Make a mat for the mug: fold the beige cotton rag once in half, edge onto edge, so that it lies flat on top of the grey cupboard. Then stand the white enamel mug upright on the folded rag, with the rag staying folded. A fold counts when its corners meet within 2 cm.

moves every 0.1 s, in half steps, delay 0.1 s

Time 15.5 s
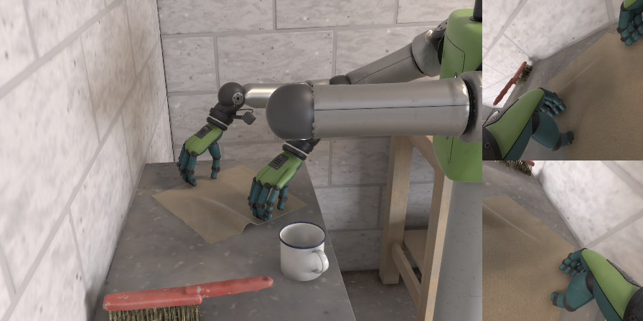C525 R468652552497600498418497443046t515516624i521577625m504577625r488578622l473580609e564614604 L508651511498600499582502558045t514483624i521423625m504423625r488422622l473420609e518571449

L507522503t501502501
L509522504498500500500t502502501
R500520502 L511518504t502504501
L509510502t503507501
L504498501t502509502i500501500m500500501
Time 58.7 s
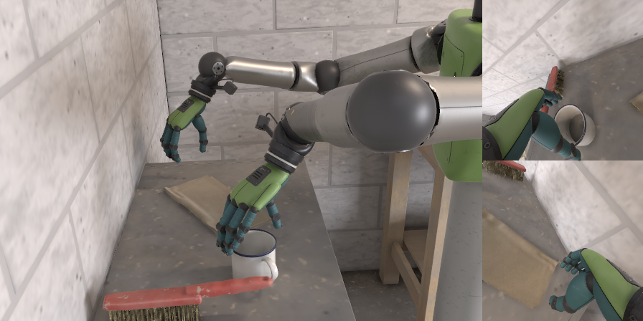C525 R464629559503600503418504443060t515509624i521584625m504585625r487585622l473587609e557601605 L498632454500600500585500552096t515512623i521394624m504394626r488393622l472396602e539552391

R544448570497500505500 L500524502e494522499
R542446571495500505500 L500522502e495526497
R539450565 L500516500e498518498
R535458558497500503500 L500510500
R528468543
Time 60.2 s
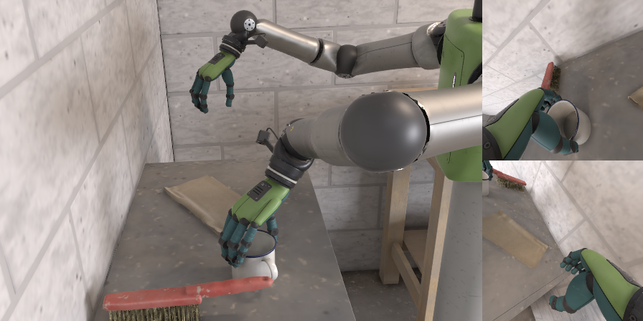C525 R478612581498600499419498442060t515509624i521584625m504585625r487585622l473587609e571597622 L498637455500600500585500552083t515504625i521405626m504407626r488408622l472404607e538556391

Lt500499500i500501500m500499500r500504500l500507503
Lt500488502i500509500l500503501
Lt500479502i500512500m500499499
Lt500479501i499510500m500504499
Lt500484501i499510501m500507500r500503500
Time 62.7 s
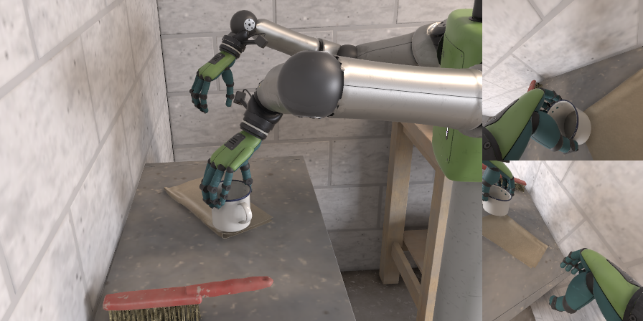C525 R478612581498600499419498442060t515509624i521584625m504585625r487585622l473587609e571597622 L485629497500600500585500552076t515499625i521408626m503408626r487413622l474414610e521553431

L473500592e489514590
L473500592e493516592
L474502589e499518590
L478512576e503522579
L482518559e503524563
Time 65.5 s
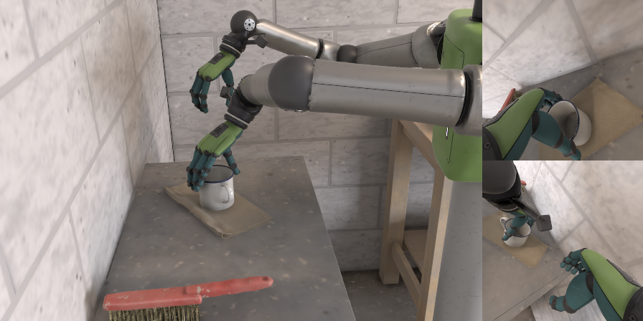C525 R478612581498600499419498442060t515509624i521584625m504585625r487585622l473587609e571597622 L477635526500600500586500552096t515512623i521394624m504394625r487393621l472395602e520561460

L510438500
L529436500e506456490
L549436498e508452490
L563440499e508456488
L567446498
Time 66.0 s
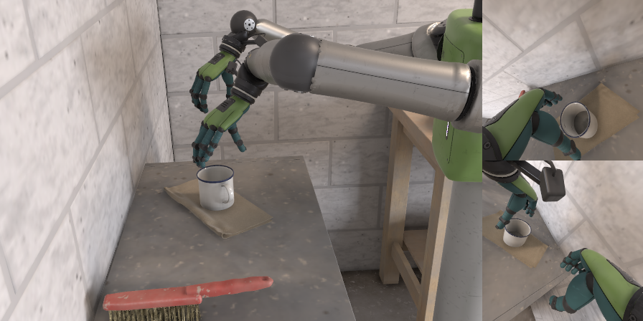C525 R478612581498600499419498442060t515509624i521584625m504585625r487585622l473587609e571597622 L485618526500600501586500552096t515512623i521395624m504394625r487393621l472396602e521550456

L567448500
L567450498
L555460498
L541470499
L525482501
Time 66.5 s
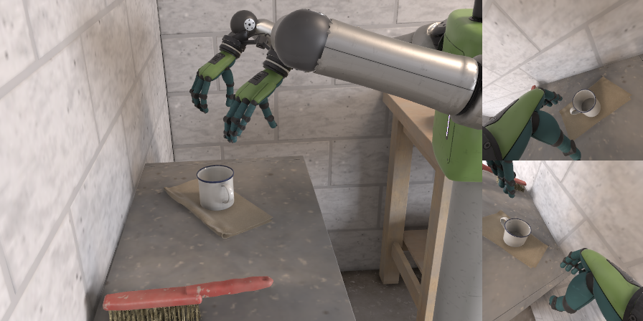C525 R478612581498600499419498442060t515509624i521584625m504585625r487585622l473587609e571597622 L503605525500600501586500552096t515512623i521395624m504394625r487393621l472396602e523542455

L514490499
L506496501
Le503492503
hold
L500500500500498500500
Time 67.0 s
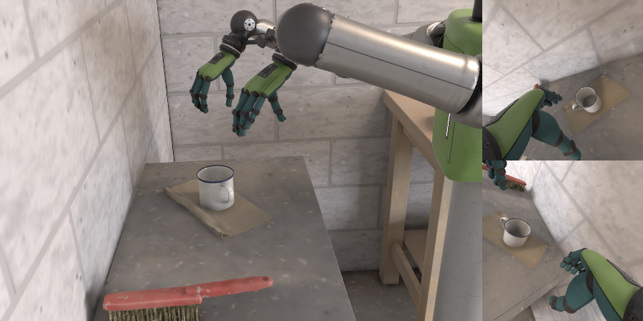C525 R478612581498600499419498442060t515509624i521584625m504585625r487585622l473587609e571597622 L505603526500600500586500552096t515512623i521395624m504394625r487393621l472396602e524541455

hold
hold
hold
hold
hold
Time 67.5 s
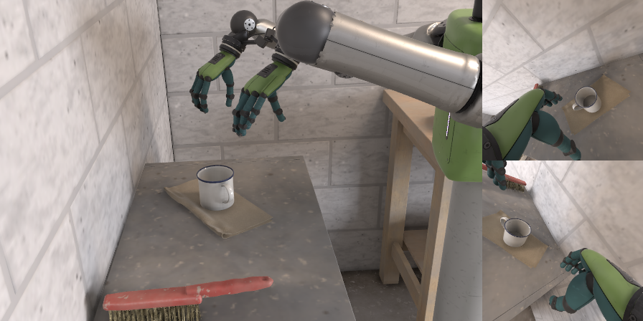C525 R478612581498600499419498442060t515509624i521584625m504585625r487585622l473587609e571597622 L505603525500600500585500552096t515512623i521395624m504394625r487393621l472396602e524541455

hold
hold
hold
hold
hold
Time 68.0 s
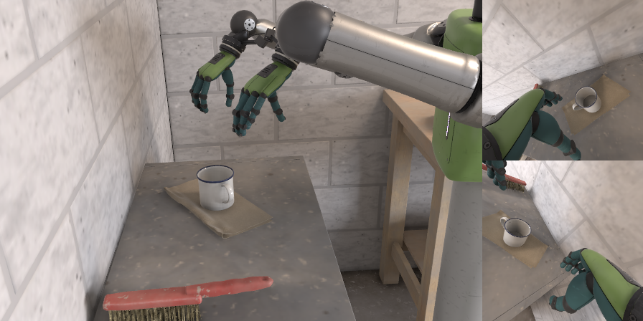C525 R478612581498600499419498442060t515509624i521584625m504585625r487585622l473587609e571597622 L505603525500600500585500552096t515512623i521395624m504394625r487393621l472396602e524541455

done
